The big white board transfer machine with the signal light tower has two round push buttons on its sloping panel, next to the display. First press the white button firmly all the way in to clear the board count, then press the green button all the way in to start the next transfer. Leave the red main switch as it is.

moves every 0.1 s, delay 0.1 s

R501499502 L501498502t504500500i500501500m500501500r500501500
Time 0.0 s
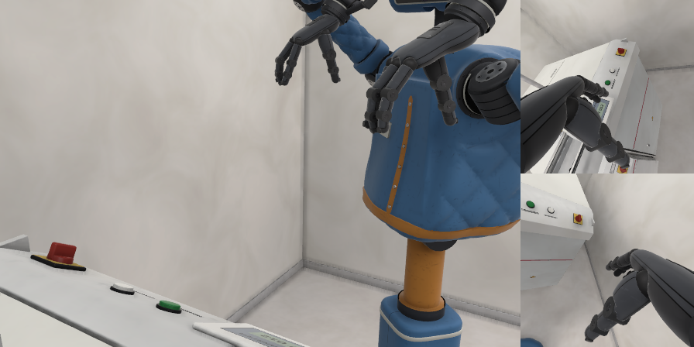C516 R527523516500600500402500479096t517487622i529606624m506607625r482607621e534474599 L554529418500600500598500521096t517513622i529394623m506393625r482393621e651507418

Lt516491501i500501500m500514501r501509502
Lt517482502i499513503r501514503
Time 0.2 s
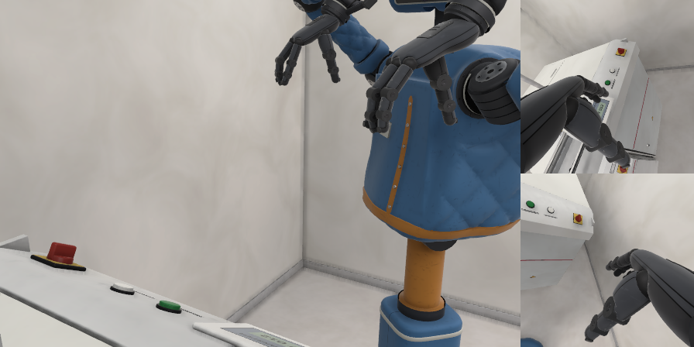C516 R527523516500600500402500479096t517487622i529606624m506607625r482607621e534474599 L554529418500600500598500521096t519512622i529395624m506394625r482394621e651507418

Lt517469502i499514503m500513501r501514502
Lt515468499i499514503m500514499r501514501
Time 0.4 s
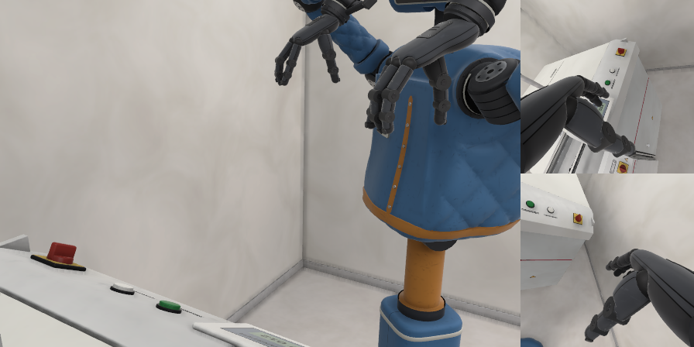C516 R527523516500600500402500479096t517487622i529606624m506607625r482607621e534474599 L554529418500600500598500521081t532501624i528401625m506405626r483403623e651507418

Lt513465493i499514501m500514499r501514500
Lt510466489i499514501m500514498r501514500
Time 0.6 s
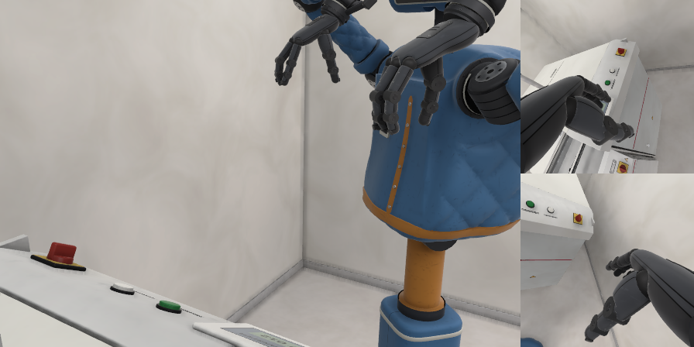C516 R527523516500600500402500479096t517487622i529606624m506607625r482607621e534474599 L554529418500600500598500521052t541480624i527410627m506413625r484411624e651507418

Lt507468485i499514500m500514497r501514499
Lt503470482i499511500m500513497r501514498
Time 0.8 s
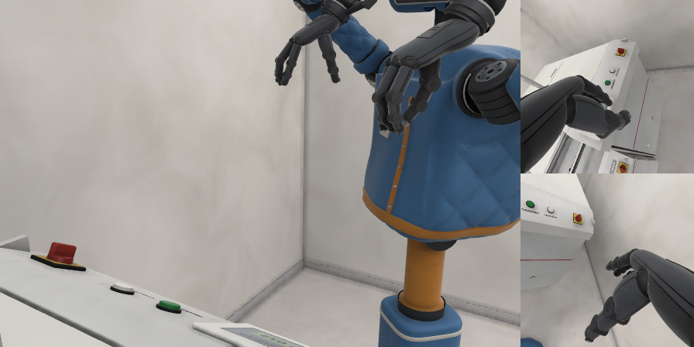C516 R527523516500600500402500479096t517487622i529606624m506607625r482607621e534474599 L554529418500600500598500521022t548459617i527419627m506422624r485420624e651507418

Lt499473480i499511500m500513496r501514497
Lt497477479i499510499m500512495r501513496
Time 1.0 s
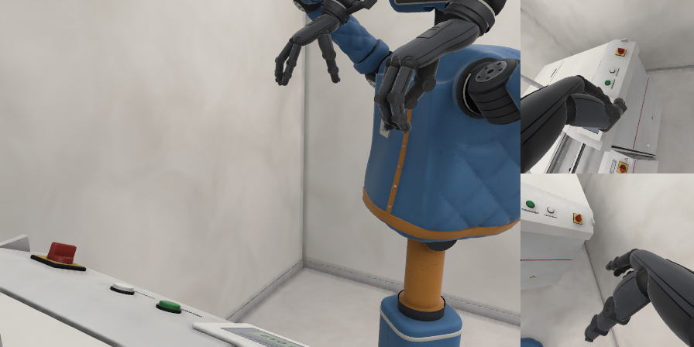C516 R527523516500600500402500479096t517487622i529606624m506607625r482607621e534474599 L554529418500600500598500521000t550437603i526428627m506432621r486431622e651507418

Lt496482482i499511499m500512495r501513496
Lt498488487i499512498m500512494r501513495
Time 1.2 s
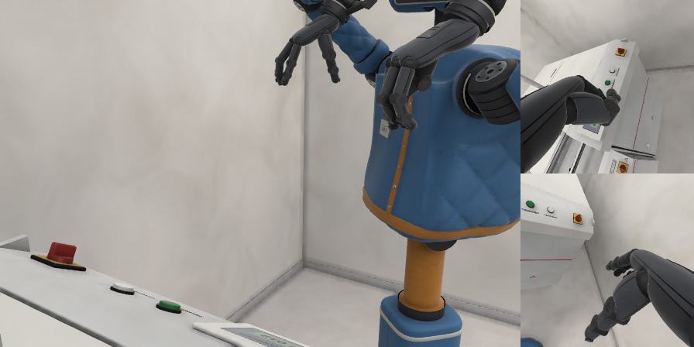C516 R527523516500600500402500479096t517487622i529606624m506607625r482607621e534474599 L554529418500600500598500521000t548424591i525434627m506440618r486439619e651507418

Lt500493493i499510498m500511493r501512494
Lt502497496m500511493r501512494
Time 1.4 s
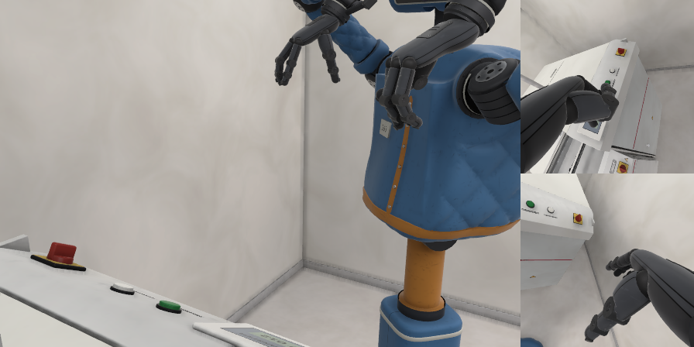C516 R527523516500600500402500479096t517487622i529606624m506607625r482607621e534474599 L554529418500600500598500521000t547419585i525440626m506445615r487446617e651507418

Lt502498497i500503499m500510492r501511493
L503498503t502499497m500509492r501511492
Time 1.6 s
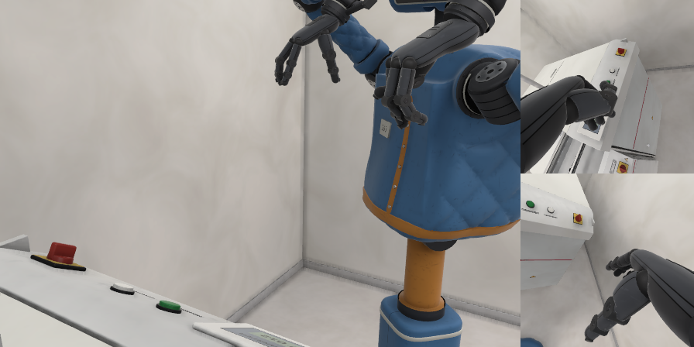C516 R527523516500600500402500479096t517487622i529606624m506607625r482607621e534474599 L554529418500600500598500521000t549417583i524444625m506453609r487455612e651507418

L503497504t502499497i500501500m500509491r501510492
Lt503499497m500508491r501509491
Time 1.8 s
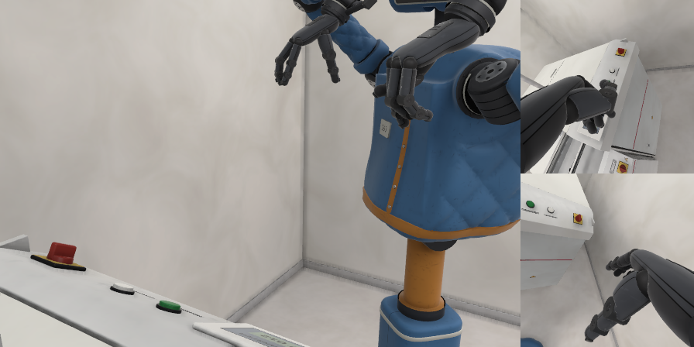C516 R527523516500600500402500479096t517487622i529606624m506607625r482607621e534474599 L554529418500600500598500521000t550417581i524444625m506458605r488460608e651507418

Lm500507491r501509491
Lt503499497m500507490r501508491
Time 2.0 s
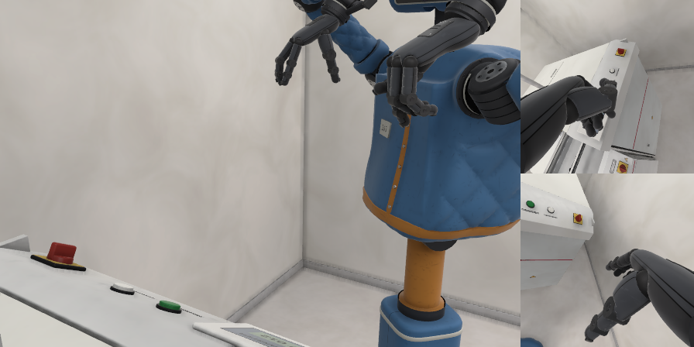C516 R527523516500600500402500479096t517487622i529606624m506607625r482607621e534474599 L555529418500600500598500521000t551416580i524445625m506463600r488465602e651507418

Lt502499497m500506490r500507490
L494500501499500501500t502499497m500505490r500507490
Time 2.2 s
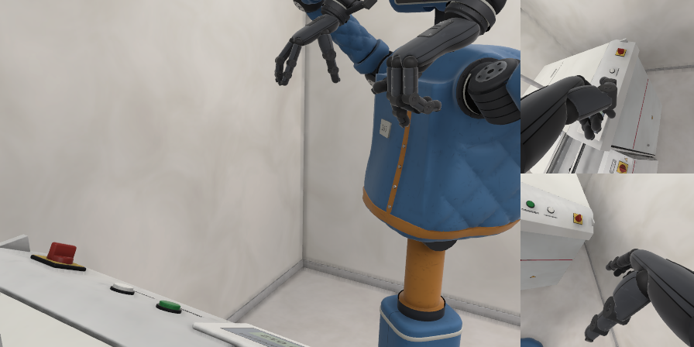C516 R527523516500600500402500479096t517487622i529606624m506607625r482607621e534474599 L554529418500600500598500521000t553415578i524445625m506467594r489471597e651507418

L484503501498499502500t502498497m500504491r500505491
L474505501497499503500m500502493r500503492
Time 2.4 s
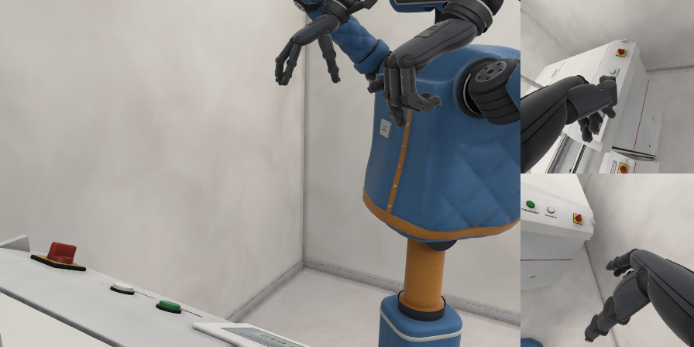C516 R527523516500600500402500479096t517487622i529606624m506607625r482607621e534474599 L551530418499600499598501522000t554414576i524445625m506471586r489476589e648508416

L468506501496499504500m500500494r500501494
L468507501495498504500m500499495r500500495e469517488
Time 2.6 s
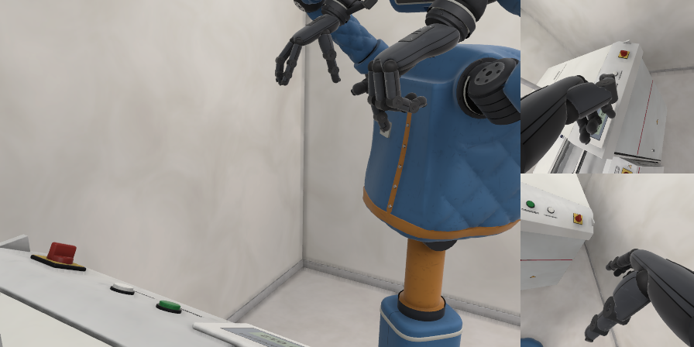C516 R527523516500600500402500479096t517487622i529606624m506607625r482607621e534474599 L546531418497600497597504522000t555414575i524445625m506471583r489476585e645510415

L474506501496498504500m500499496r500500496e479502495
L479504501497499504500m500499496r500499496e490486501
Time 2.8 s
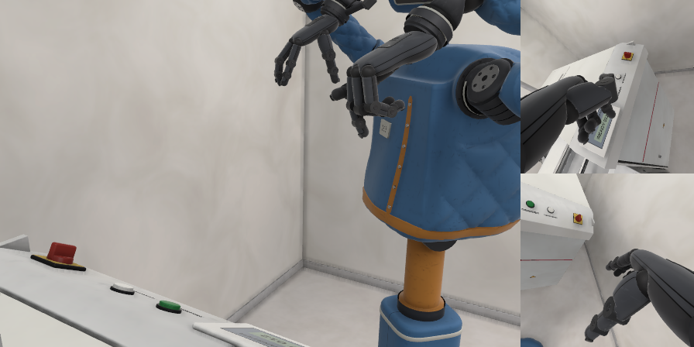C516 R527523516500600500402500479096t517487622i529606624m506607625r482607621e534474599 L538533417495600493597507524000t555413575i524445625m506470579r489476582e638513412

L481503502497499504500m500498496r500499496e493474505
L479504502497499503500r500499496
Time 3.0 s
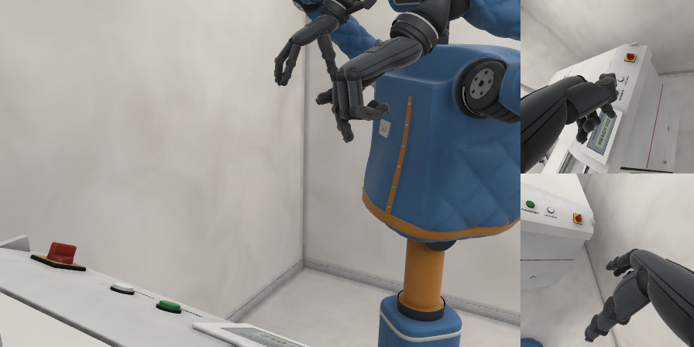C516 R527523516500600500402500479096t517487622i529606624m506607625r482607621e534474599 L534534417492599491597509524000t555413575i524445625m506470577r489476580e635510412

L470506500495498504500m500498497r500499496
L459510499494498506500m500498497r500499496
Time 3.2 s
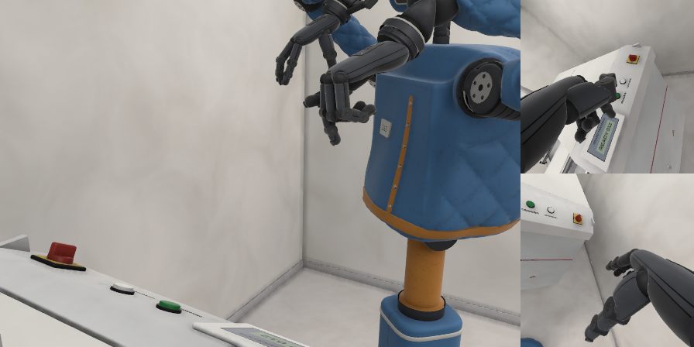C516 R527523516500600500402500479096t517487622i529606624m506607625r482607621e534474599 L526536417490599487596513525000t555413575i524445625m506468575r488475577e631500414

L453512500494498507500m500498497r500498496
L453513500494498507500m500498497r500498497
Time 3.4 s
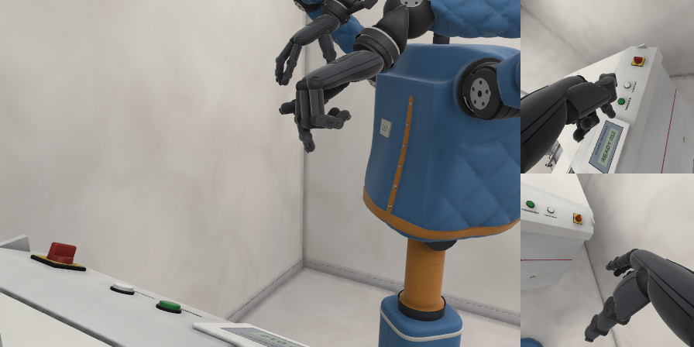C516 R527523516500600500402500479096t517487622i529606624m506607625r482607621e534474599 L515539416486597483595518526000t555413575i524445625m506467572r488474574e623493416

L454513500494498507500m500498497r500498497
L454514500494498507500m500498497r500498497
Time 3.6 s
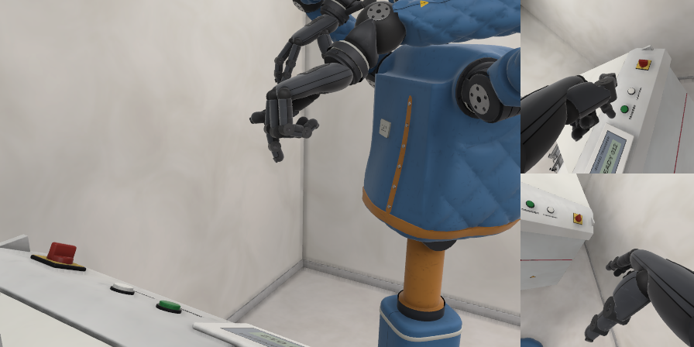C516 R527523516500600500402500479096t517487622i529606624m506607625r482607621e534474599 L507541415483596479594522527000t555413575i524445625m506466571r488473572e618491418

L454515500493498507500m500497497r500498496
L454516499493498507500m500497497
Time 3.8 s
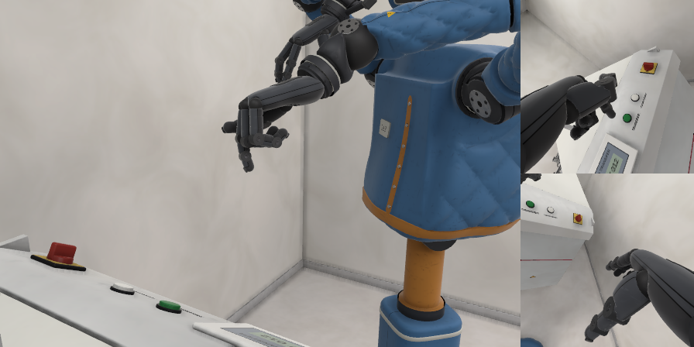C516 R527523516500600500402500479096t517487622i529606624m506607625r482607621e534474599 L497545415479595475592527527000t555413575i524445625m506465569r488472570e608488420

L454517498494498507500r500498497
L455518498494498507500m500497498r500498497
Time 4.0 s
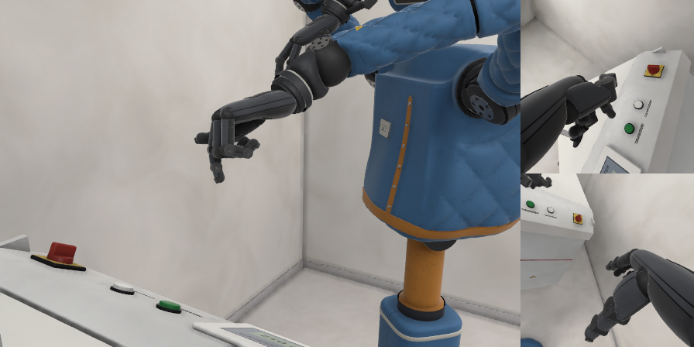C516 R527523516500600500402500479096t517487622i529606624m506607625r482607621e534474599 L486549414476592470590533527000t555413575i524445625m506462567r488471568e597488423

L456521498493498507500m500498498r500498497
L458523497493498507500m500498498r500498497
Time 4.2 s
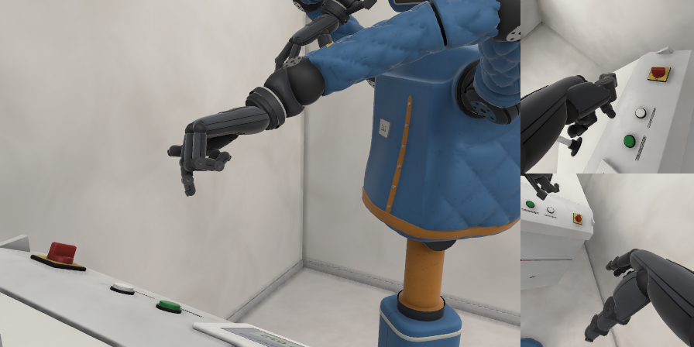C516 R527523516500600500402500479096t517487622i529606624m506607625r482607621e534474599 L476554413472590466588538527000t555413575i524445625m506461566r488469566e587491425

L464525497494498506500r500498497
L470525496494498506500r500497497
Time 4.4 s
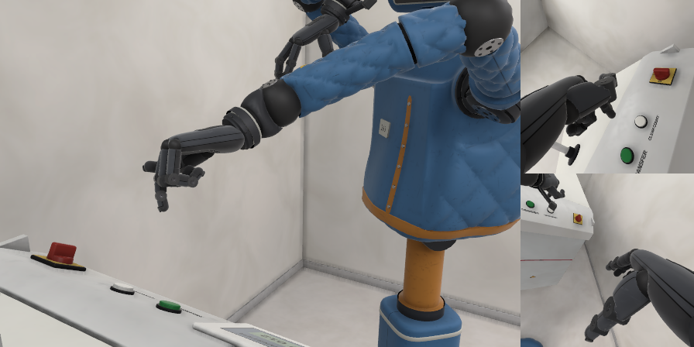C516 R527523516500600500402500479096t517487622i529606624m506607625r482607621e534474599 L465561412469586460586544527000t555413575i524445625m506460565r488468564e574499429

L480522496495498505500
L490518497496499504500r500497498e482515510
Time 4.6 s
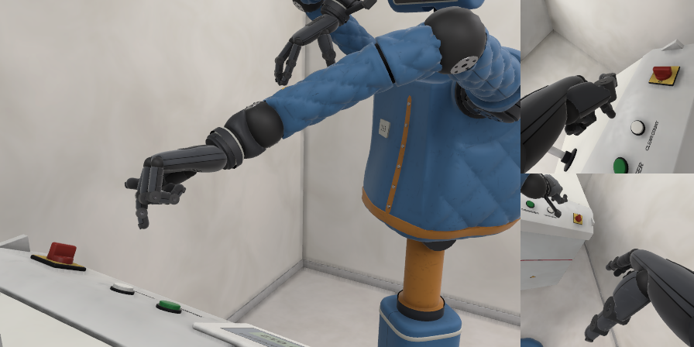C516 R527523516500600500402500479096t517487622i529606624m506607625r482607621e534474599 L460566411467584458584547527000t555413575i524445625m506460564r487466562e571503431

L496509499r500497498e489505509
Lr500497498
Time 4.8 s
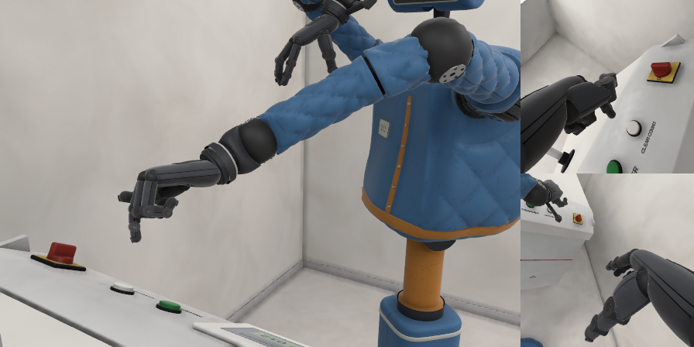C516 R527523516500600500402500479096t517487622i529606624m506607625r482607621e534474599 L459570410465583456583549526000t555413575i524445625m506460564r487465561e567506432

hold
Lr500499499
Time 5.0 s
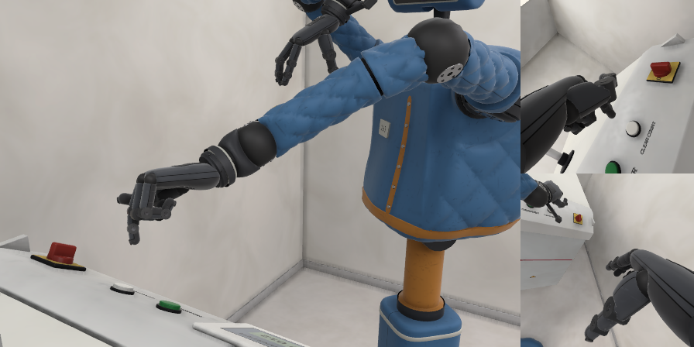C516 R527523516500600500402500479096t517487622i529606624m506607625r482607621e534474599 L458570410465582455583549526000t555413575i524445625m506460564r487463560e566506433

hold
hold
L500505499e492501507
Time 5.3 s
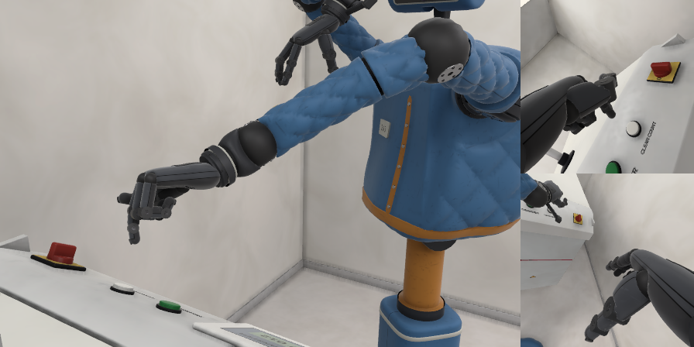C516 R527523516500600500402500479096t517487622i529606624m506607625r482607621e534474599 L458570409465582455583550526000t555413575i524445625m506460564r487462559e566506433

L500506499e491501508
Le495501505
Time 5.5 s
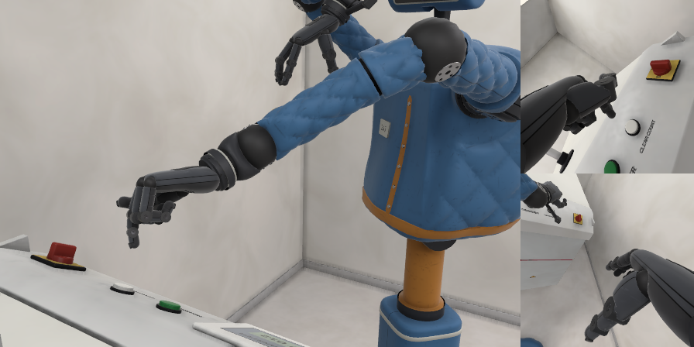C516 R527523516500600500402500479096t517487622i529606624m506607625r482607621e534474599 L458571409465582455583549526000t555413575i524445625m506460564r487462559e565506434

L502499502
R502498502
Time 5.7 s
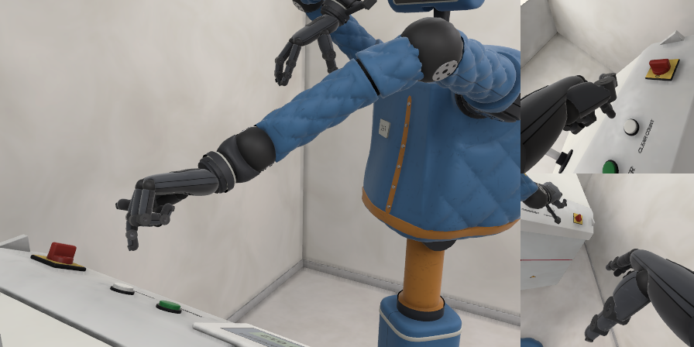C516 R527523516500600500402500479096t517487622i529606624m506607625r482607621e534474599 L458572409465582455583549526000t555413575i524445625m506460564r487462559e564506435

hold
hold
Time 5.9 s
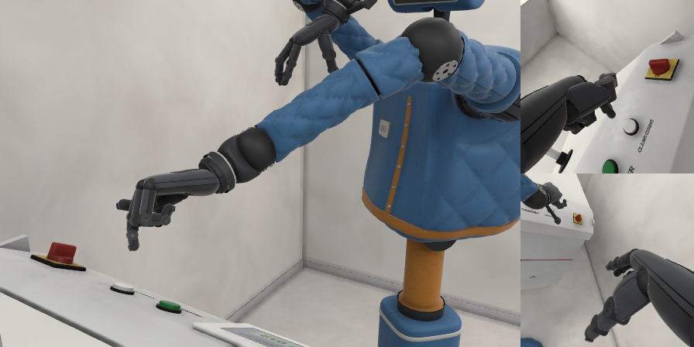C516 R527523516500600500402500479096t517487622i529606624m506607625r482607621e534474599 L458572409465582455583550526000t555413575i524445625m506460564r487462559e565506435

R501500502 L501497502
R501502502e496507499 L501497502e498502502
R501505502e495512499 Le499504502
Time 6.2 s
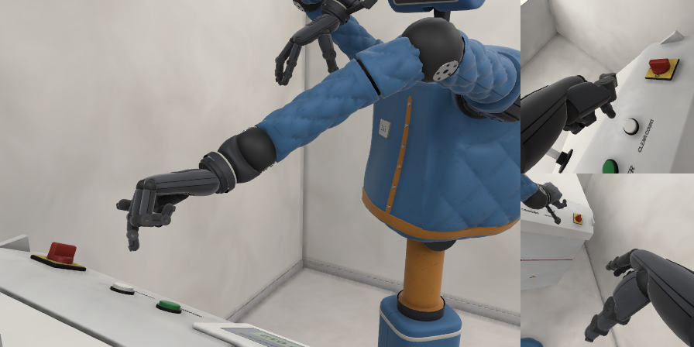C516 R527523516500600500402500479096t517487622i529606624m506607625r482607621e534475599 L458571409465582455583550526000t555413575i524445625m506460564r487462559e565506435

R501507502e496514499 Le500505502
R501509502e496515499 Le500505502
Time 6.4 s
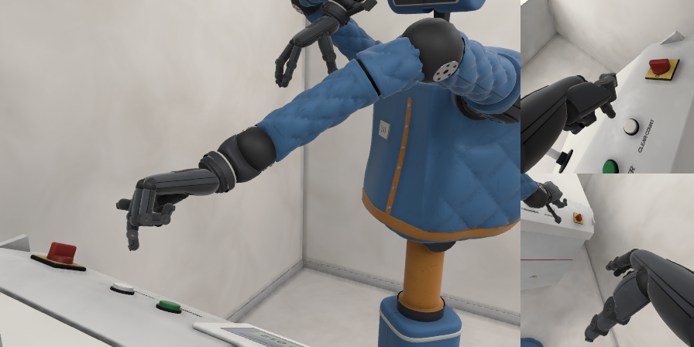C516 R527525516500600500402500479096t517487622i529606624m506607625r482607621e533478599 L458572409465582455583549526000t555413575i524445625m506460564r487462559e565507435

R502511502e496517499 Le501506502
R502513502e496519499 Le501508502
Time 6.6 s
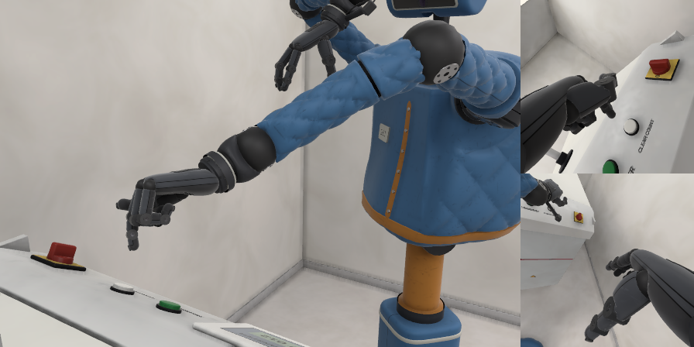C516 R527527516500600500402500479096t517487622i529606624m506607625r482607621e533479599 L458572409465582455583550526000t555413575i524445625m506460564r487462559e565507435

R502515502e497520499 Le501508502
R501516502e497521499 Le502509502
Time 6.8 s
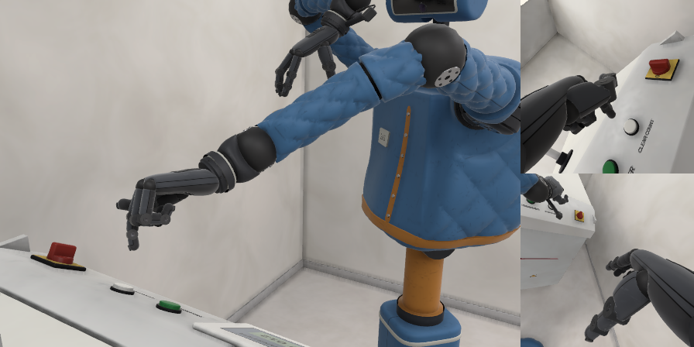C516 R527531516500600500402500479096t517487622i529606624m506607625r482607621e532485598 L458572409465582455583550526000t555413575i524445625m506460564r487462559e566509435

R501517502e497523499 L501497502e502510502
R501518502e497524499 Le502511502
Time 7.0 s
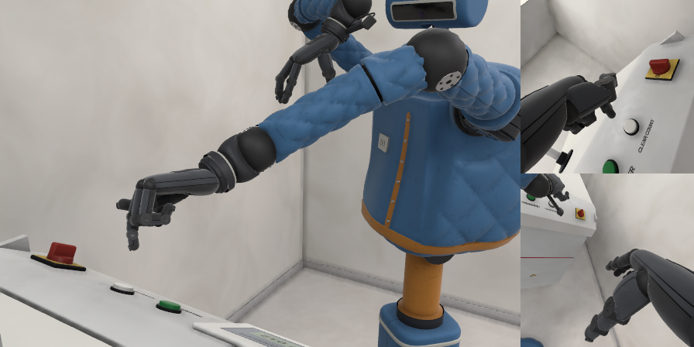C516 R527534516500600500402500479096t517487622i529606624m506607625r482607621e532488598 L458571409465582455583550526000t555413575i524445625m506460564r487462559e567510435

R501519502e497524499 Le502511503
R502520502e497525499 Le502512502
